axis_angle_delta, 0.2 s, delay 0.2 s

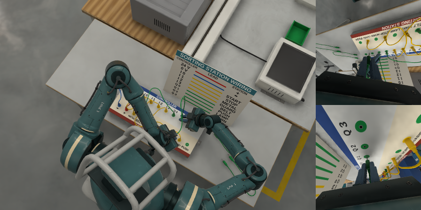R 430 -43 87, -6 64 -77, -100 -9 0, 11. L 296 -52 223, 35 -20 -91, 50 86 0, 10. Base. Camera 57 -96 1511, 25 13 -96, 49 -87 1

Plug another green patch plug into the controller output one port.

right position: 0.0 0.1 -0.7; rotation: 0.81 -0.42 -0.41 0.2; gripper: 0.0
left gripper: 0.0
base: 0.0 0.0 0.0
